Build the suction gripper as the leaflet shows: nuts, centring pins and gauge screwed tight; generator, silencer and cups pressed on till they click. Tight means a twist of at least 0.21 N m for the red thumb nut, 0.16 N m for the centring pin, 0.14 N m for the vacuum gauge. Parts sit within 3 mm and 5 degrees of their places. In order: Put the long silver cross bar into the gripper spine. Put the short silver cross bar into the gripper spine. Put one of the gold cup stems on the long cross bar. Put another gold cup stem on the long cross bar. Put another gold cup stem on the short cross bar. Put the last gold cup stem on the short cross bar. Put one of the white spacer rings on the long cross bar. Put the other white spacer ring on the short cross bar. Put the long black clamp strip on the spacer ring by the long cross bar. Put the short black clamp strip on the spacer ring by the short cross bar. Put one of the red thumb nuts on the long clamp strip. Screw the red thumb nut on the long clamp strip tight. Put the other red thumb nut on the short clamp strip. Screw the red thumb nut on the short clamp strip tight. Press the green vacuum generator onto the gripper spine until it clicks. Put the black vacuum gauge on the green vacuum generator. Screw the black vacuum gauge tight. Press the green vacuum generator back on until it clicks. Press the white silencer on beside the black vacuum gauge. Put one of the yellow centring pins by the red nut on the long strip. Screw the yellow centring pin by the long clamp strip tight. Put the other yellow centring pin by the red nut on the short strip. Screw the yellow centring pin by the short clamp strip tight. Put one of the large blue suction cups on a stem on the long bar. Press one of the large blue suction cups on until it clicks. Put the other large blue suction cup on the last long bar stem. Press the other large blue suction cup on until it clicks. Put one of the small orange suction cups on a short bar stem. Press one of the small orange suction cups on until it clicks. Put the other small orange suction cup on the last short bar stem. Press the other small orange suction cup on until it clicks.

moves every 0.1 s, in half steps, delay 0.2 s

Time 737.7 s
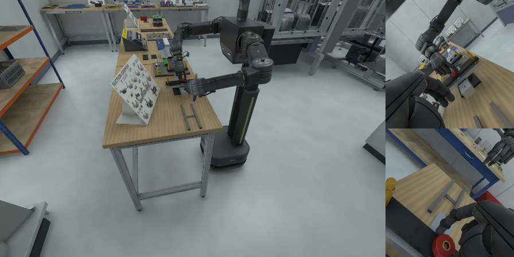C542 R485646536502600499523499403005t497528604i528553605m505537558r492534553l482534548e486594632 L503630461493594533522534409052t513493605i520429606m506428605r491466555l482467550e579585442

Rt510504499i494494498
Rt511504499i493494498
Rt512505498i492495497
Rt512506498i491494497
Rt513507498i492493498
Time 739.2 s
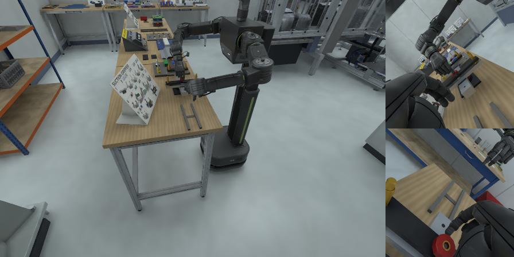C542 R485646536502600499523499403021t504516604i522563605m505537558r492534553l482534548e486594632 L503630461493594533522534409052t513493605i520429606m506428605r491466555l482467550e579585442

Rt501511500i499490499
Rt508512500i494489498
Rt510508500
Rt509505500i495493498
Rt509505499i494494497
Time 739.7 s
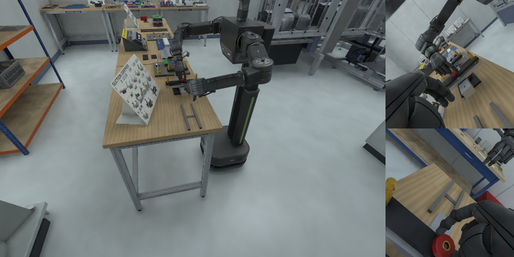C542 R485646536502600499523499403005t498527604i527553605m505537558r492534553l482534548e486594632 L503630461493594533522534409052t513493605i520429606m506428605r491466555l482467550e579585442

Rt510504499i493494498
Rt511504498i492495497
Rt513504499i492495498
Rt515505498i492494497
Rt515506499i492493498
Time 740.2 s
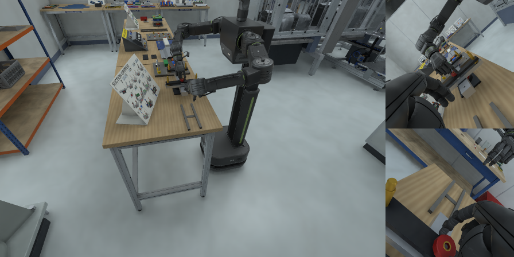C542 R485646536502600499524499403010t500524603i522556605m505537558r492534553l482534548e486594632 L503630461492594533522534409052t513493605i520429606m506428605r491466555l482467550e579585442

Rt515508498
R502498504t510498501i495501500
Rt509495500i498504500
Rt508493500i498506500
Rt502496500i501504500
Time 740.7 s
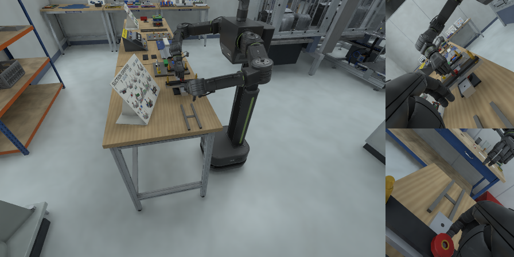C542 R485646536502600499524498403017t510519604i512561605m505537558r492534553l482534548e486594632 L502631461493594533522534409052t513493605i520429606m506428605r491466555l482467550e579585442

Rt492498500i508501500
Rt485503500i515496500
Rt482508500i517492500
Rt488509500i511492500
Rt497510500i502491499
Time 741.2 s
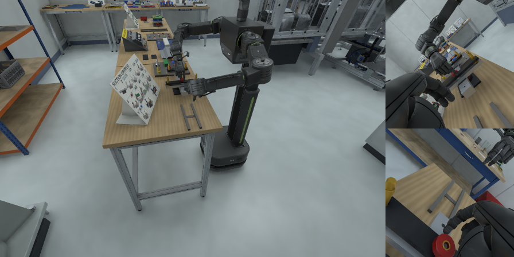C542 R485646536502600499523499403018t500518604i526561605m505537558r492534553l482534548e486594632 L502631461493594533522534409052t513493605i520429606m506428605r491466555l482467550e579585442

Rt505511500i495490498
Rt508511499i493489497
Rt509506500i495492498
Rt509505500i494493498
Rt510505500i494494498
Rt511505499i493494498
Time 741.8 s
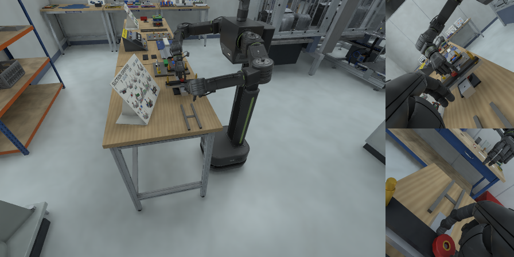C542 R485646536502600499523499403006t498527604i528553605m505537558r492534553l482534548e486594632 L503630461493594533522534409052t513493605i520429606m506428605r491466555l482467550e579585442

Rt512505498i492494497
Rt513505498i491494497
Rt514506498i491493498
Rt514507498i493492498
Rt514508498
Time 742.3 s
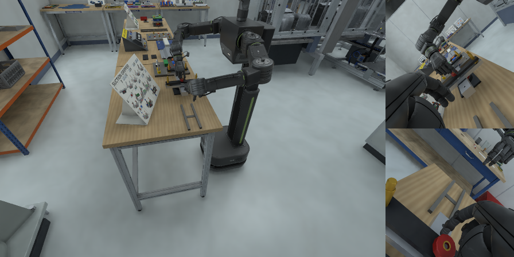C542 R485646536502600499524499403011t502523603i519558605m505537558r492534553l482534548e486594632 L503630461492594533522534409052t513493605i520429606m506428605r491466555l482467550e579585442

Rt510505499i499493498
Rt509499500i499500499
Rt508493501i498505500
Ri498505500
hold
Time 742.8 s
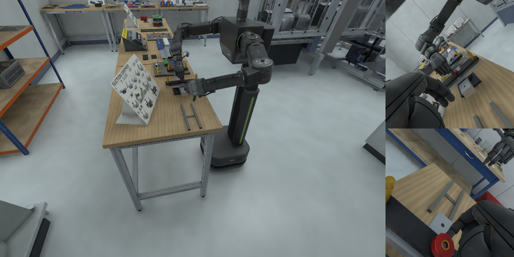C542 R485646536502600499524498403016t509520603i513560605m505537558r492534553l482534548e486594632 L503630461493594533522534409052t513493605i520429606m506428605r491466555l482467550e579585442

Rt500498500i500502500
Rt499499500i501501500
Rt500501500i500499500
Rt500500501i501500500m500500502
Rt499499500m500499504r500500502l500500501
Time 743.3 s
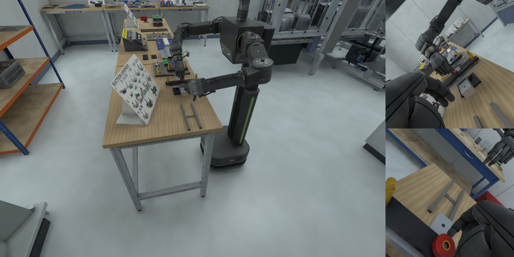C542 R485646536502600499523499403022t513516604i512564605m505537558r492534553l482534548e486594632 L503631461493594533522534409052t513493605i520429606m506428605r491466555l482467550e579585442

Rt499499500
Rt499497500i500502500r500500502l500499502
Rm500500501
R503500502r500500501
R503502502
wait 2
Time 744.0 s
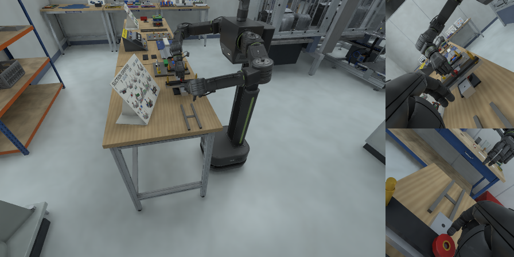C542 R485646536502600499523499403026t512513604i512566605m505536562r492534555l482533550e486594632 L503630461493594533522534409052t513493605i520429606m506428605r491466555l482467550e579585442

hold
R502500501
hold
R502502504
R502502504
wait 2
R502500501
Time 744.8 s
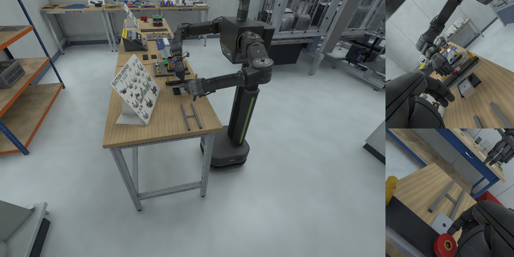C542 R485646536502600499523499403026t512513604i512566605m505536562r492534555l482533550e486594632 L503630461493594533522534409052t513493605i520429606m506428605r491466555l482467550e579585442

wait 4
R500496503
R500494503
hold
R502494504
R502494504
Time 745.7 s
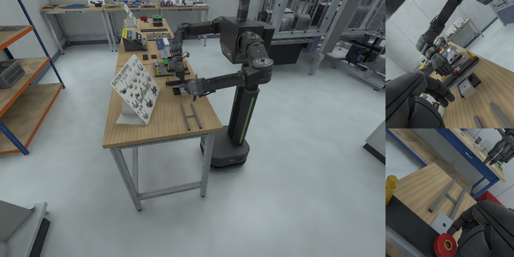C542 R485646536502600499523499403026t512513604i512566605m505536562r492534555l482533550e486594632 L503630461493594533522534409052t513493605i520429606m506428605r491466555l482467550e579585442

hold
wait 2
Rt500503500i500498500
Rt500505500i500495500
Rt500505500
Rt500505500i500496500
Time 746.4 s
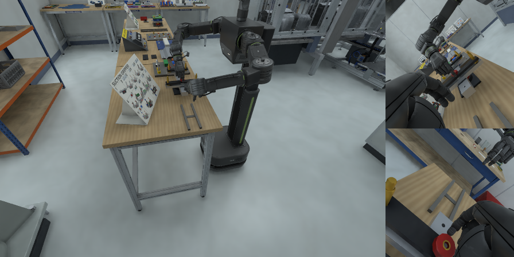C542 R485646536502600499523499403024t512514604i512565605m505536562r492534555l482533550e486594632 L503630461493594533522534409052t513493605i520429606m506428605r491466555l482467550e579585442

Rt500504500i500496500
Rt500504500i500496500
Rt500504500i500501500
Rt500502500i500498500
Rt501507499i501493499m500500499r500500499l501500499
